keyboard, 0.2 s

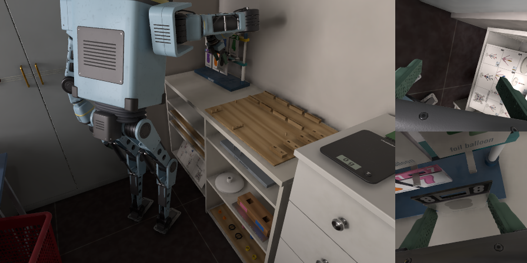R 128 491 1516, 36 90 24, 55 0 -84, 74. L -533 994 1411, 45 80 39, 72 -58 37, 110. Base. Camera 1435, -1 55 84, 100 3 0

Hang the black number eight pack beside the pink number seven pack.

R> d7 f16 s7 x10
